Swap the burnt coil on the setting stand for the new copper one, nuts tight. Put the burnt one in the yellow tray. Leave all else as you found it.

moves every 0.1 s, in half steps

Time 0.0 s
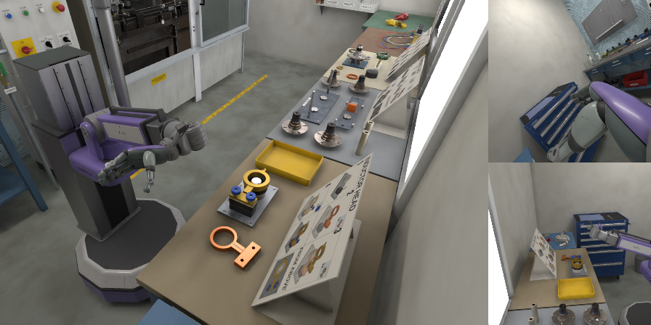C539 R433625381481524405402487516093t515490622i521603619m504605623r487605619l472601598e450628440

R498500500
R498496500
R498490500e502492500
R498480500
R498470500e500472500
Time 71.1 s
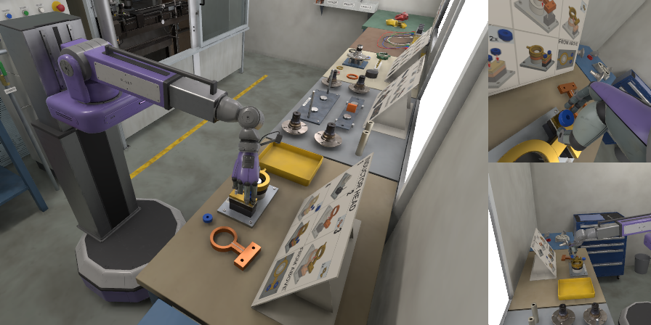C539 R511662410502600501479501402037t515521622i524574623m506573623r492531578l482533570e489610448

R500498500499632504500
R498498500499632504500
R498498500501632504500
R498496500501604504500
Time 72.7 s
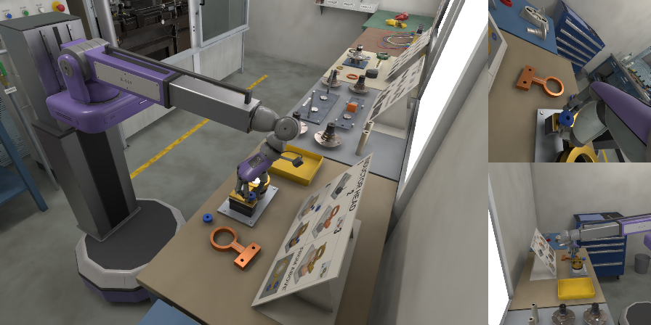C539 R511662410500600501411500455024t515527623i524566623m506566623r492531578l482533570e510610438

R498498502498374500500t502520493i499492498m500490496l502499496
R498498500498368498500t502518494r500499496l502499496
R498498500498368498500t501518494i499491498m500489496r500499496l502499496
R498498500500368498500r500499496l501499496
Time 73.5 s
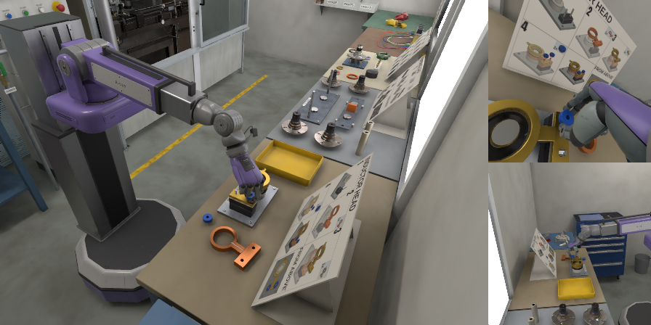C539 R511662410498600501567502426021t515529622i524566623m507565623r492528569l484530560e470609441

R498498500501386496500
R498498500503382496500t502518494r500500497l500501499
R498498500503378496500
R498498500502372498500
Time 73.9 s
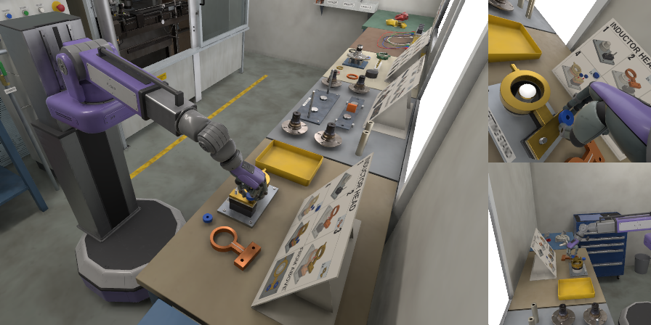C539 R511662410499600499600501496021t515529622i524566623m507565623r492528566l483530558e465609424

R498498500504370499500r499500497l500501499
R498498500504370499500
R498498500504368501500
R498498500504368501500
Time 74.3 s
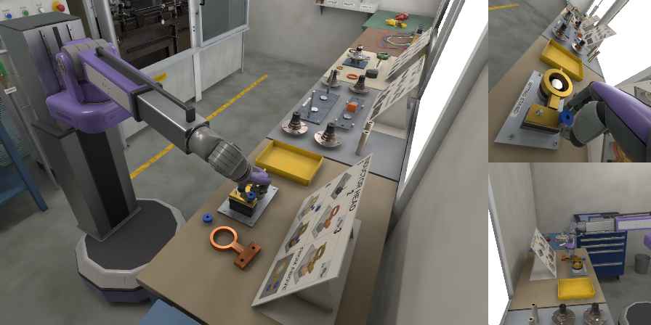C539 R511662410500600498566501575021t515529622i524566623m507565623r492528564l483531556e477609405

R498498500504368503500
R498498500504370503500
R498498500502394502500
R498498500502444502500
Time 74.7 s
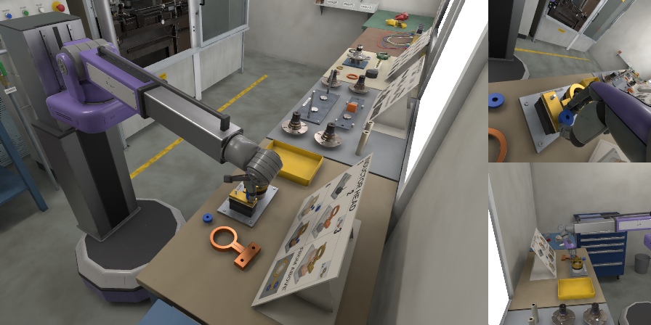C539 R511662410501600500488501599021t516529622i524566623m507565623r492528564l483531556e498610399

R498498500502480502500
hold
hold
R496498499500504500500t500513496i499493499m499493498r500501499
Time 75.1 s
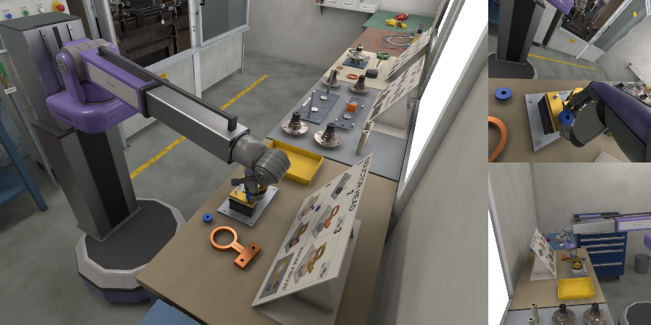C539 R511662410500600500480500598021t516529622i524566623m507565623r492528564l483531556e501610399

R496498499500506500500t500505499i500498500m500498499r500500499
R496498499500506500500t500499500i500501500m501500500r500499500
R498498500500508500500m501500500r500499500
R498498500500524500500t501499500i500501500m500501500
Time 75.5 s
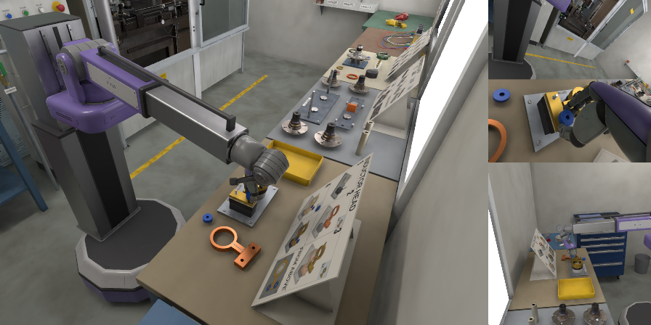C539 R511662410500600500483500599024t515528622i524567623m507566623r492528565l483531556e500610399

R496498499500546500500
R496500501500580500500t500497500i500503500m500503500
R498498502500610500500t500493500i500506500m500507499r500500503l500500502
R498496502500628498500r500503507l500500508
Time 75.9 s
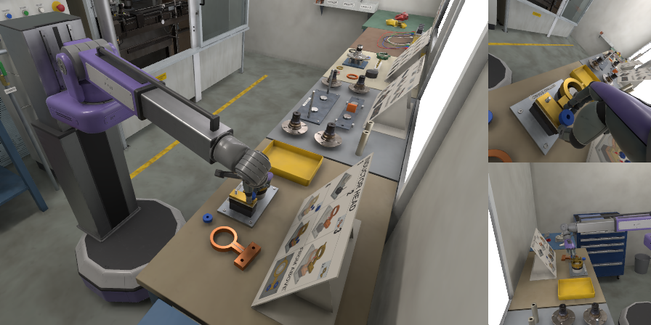C539 R511662410499600500533500594031t515524622i524571623m507570623r492527566l483531557e487610399

R498496502498630498500t500497500r500502507l500500510
R496498501498632498500m500501500r500501505l499501509
R498498502498632498500i499500500r499501503
R498496502498632498500r499501503l500500504
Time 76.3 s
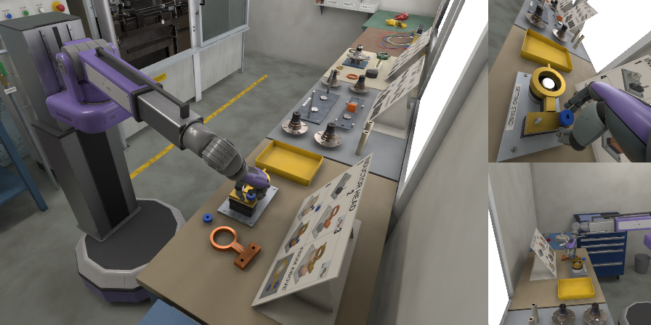C539 R511662410498600501594501533038t515521622i524574623m507574623r492530574l482532567e468610414

R498496502498630498500r500501503l500501504
R498496502496626497500r500501503l500501502
R500496502496620497500l500501502
R500496502496616499500
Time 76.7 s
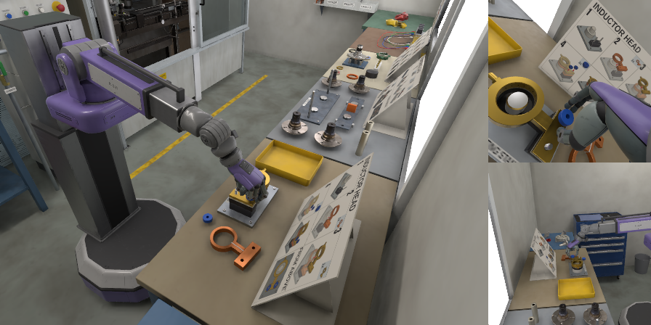C539 R511662410499600502587502451038t515521622i523574623m507574623r491531578l481532570e465609434

R500496502496616499500l501500501
R500498502496622501500
R502498500496626501500
R502496498496630501500
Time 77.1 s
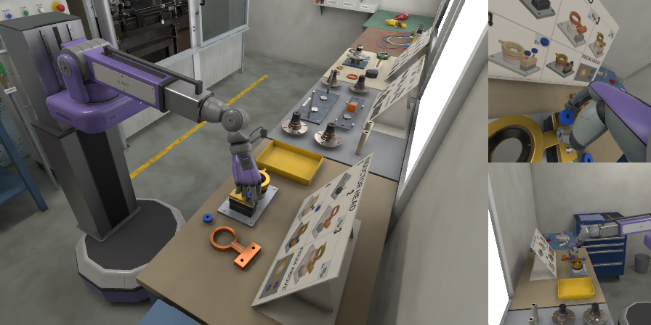C539 R511662410500600502524502403038t515521622i523574623m507574623r491531578l482532571e478609447

R500496498498632502500
R498496500498632502500
R500498500499630504500
R500498500501630504500
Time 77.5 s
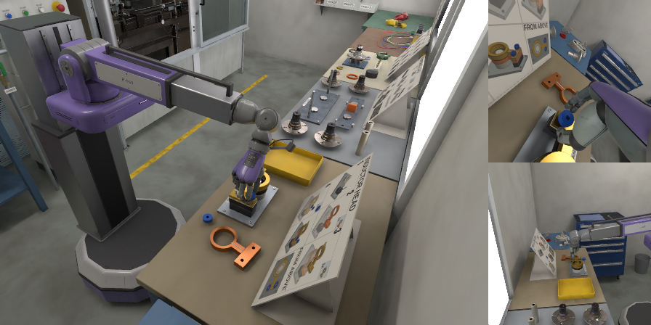C539 R511662410502600500439501421038t515521622i523574623m507574623r491531578l482532571e501610445

R500498500502632502500
R498496500501604504500
R498494500501558504500
hold
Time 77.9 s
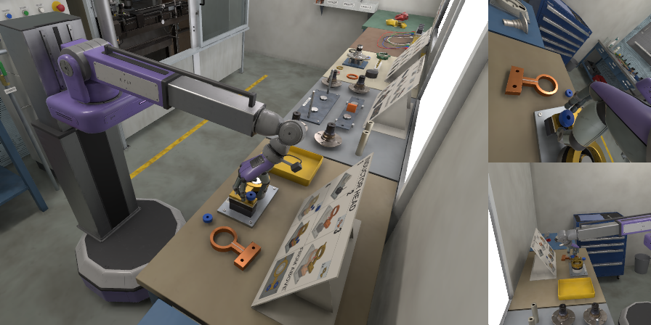C539 R511662410500600500403500475038t515521622i523574623m507574623r491531578l482532571e515610432

hold
hold
R498498500500498500500t500502500i500494500m500499500
R498498500500496500500t500505500i500491500m500495500
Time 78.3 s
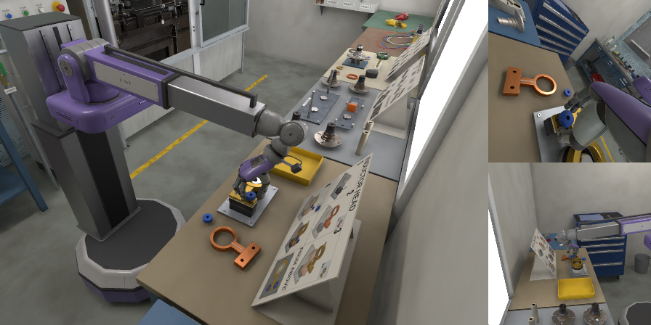C539 R511662410500600500402500478035t516522622i523571623m507573623r491531578l482532571e515610431

R498498500500494500500t500509500i500491499m500492500
R498498500500490500500t499510500i500492499m500490500
R498498500500474498500t500500499i500496500m499500500
R498498500500454498500t500504498i499493499m499500499r500499497l501500498
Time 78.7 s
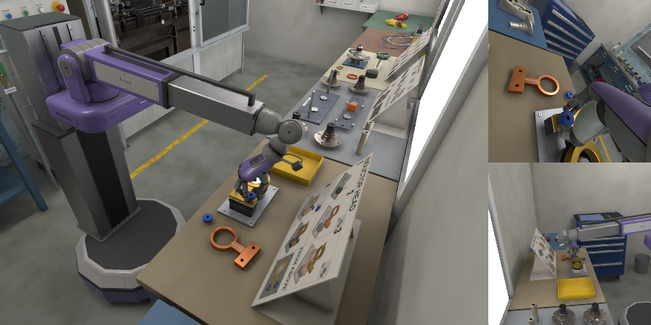C539 R511662410500600500406500466025t516527622i524566623m506568623r491531578l482532571e514610433

R498500502500420500500t501510496i499491498m500497498r500499496l501499496
R498498502500390500500t501514496i499490498m500494498r500499496l502499496
R497498504500372500500t501515495i499491498m500494498r500499496l502499496
R496496501498370498500t500514495r500499496l502500496
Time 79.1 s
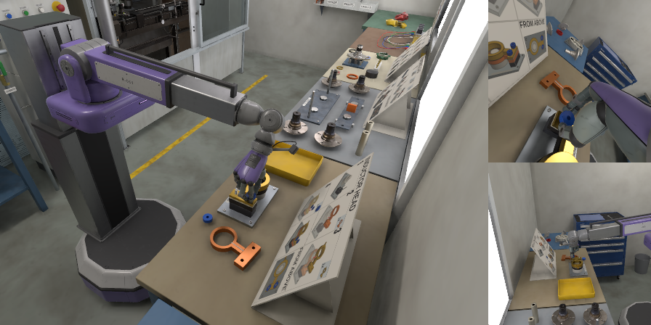C539 R512662410499600501453501412020t517529621i524564623m506566622r492530574l483531565e501609445

R496496501498368498500t500516495i498488497m500493498r500499496l501499496
R496498501498368498500r500499496l501499496
R496498501500368498500r500499496l500499496
R494498501500370498500r500499496
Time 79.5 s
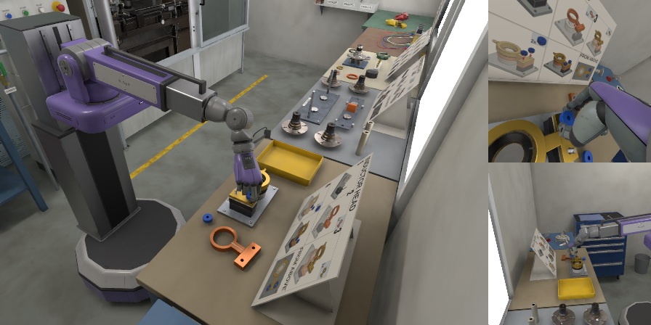C539 R512662410499600501529502404020t517529621i524563623m506566622r492529570l484530560e478609447

R494498499501374496500r500499496
R494498499499382496500t499515495r500500496l500501499
R494498497501386496500
R496498497500384498500
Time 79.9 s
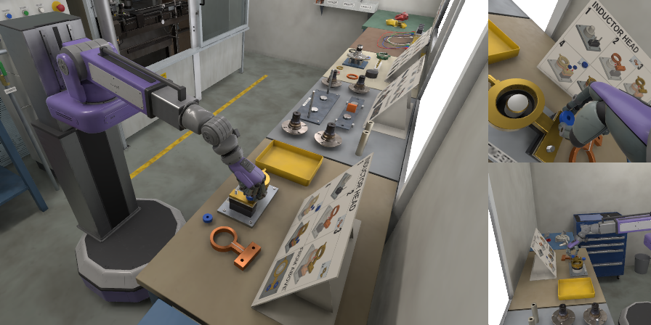C539 R511662411498600500594501466020t516529621i524563623m506566622r492528566l483531558e465609434

R497498495502378498500r500500497l501501499
R496498497502374498500
R499498496505368497500
R499498496504368499500
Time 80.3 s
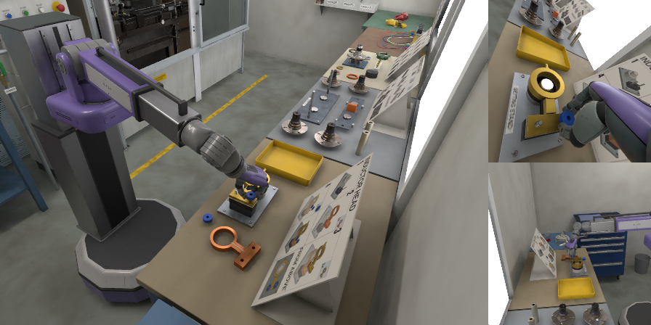C539 R511662411500600499587501549020t516529621i524563623m506566622r492528565l484531556e469609414

R499498496504368499500
R501498496502368500500
R500498498502368500500
R500498498502368502500
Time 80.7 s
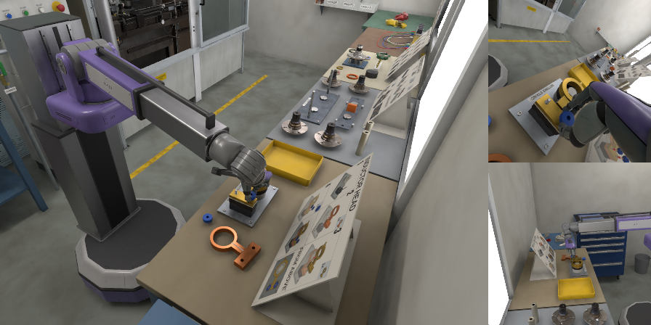C539 R511662410501600499516501599020t516529621i524563623m506566622r492528565l484531556e488609400

R502498498502396502500
R502498498502442502500
hold
hold
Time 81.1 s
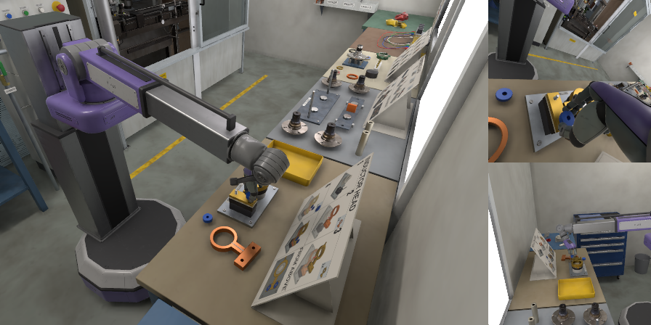C539 R511662410500600500480500598020t517529621i524563623m507566622r492528565l484531556e500610399

hold
R498498500
hold
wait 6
R500498500500502500500t499511497i499492498m500495498
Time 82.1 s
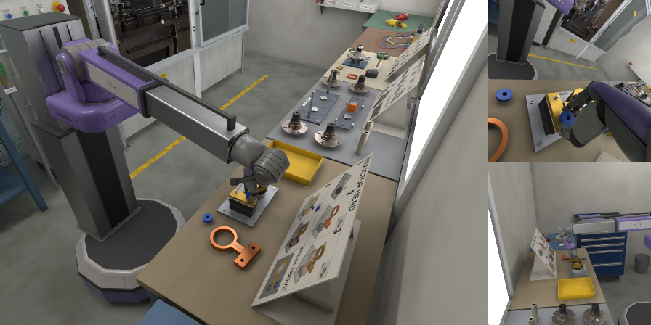C539 R511662410500600500480500598020t516529621i524563623m507566622r492528565l484531556e500610399

R502498500500504500500t500503499i500498499m500499499r500500499
R502498500500506500500t500499500i500501500m500501500r500500499
R500498500500510500500r499500500
R500498500502520500500t499499500i499500500r499500500
